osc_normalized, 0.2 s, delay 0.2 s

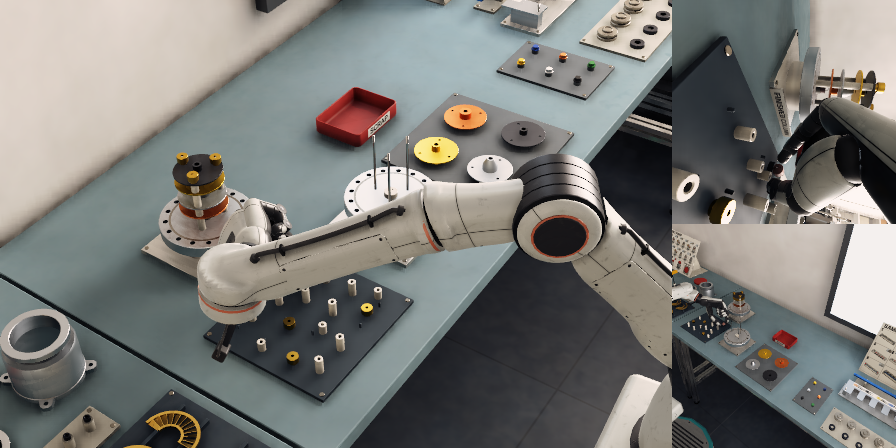R 682 52 23, -26 -74 -61, 94 -33 0, 13, tips 21 42 176, 22 91 178, 9 62 106, -14 57 94, -30 56 85. Base. Camera 3 968 1079, 41 -63 -66, -86 -51 -5

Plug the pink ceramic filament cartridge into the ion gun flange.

[-0.003, 0.003, 0.006, 0.000, 0.000, 0.000, 0.92, 0.000, 0.012, 0.000, 0.003, -0.023, -0.003, 0.000, 0.000, 0.000, 0.000, 0.000, 0.000, 0.000, 0.000, 0.000, 0.000, 0.000, 0.000]
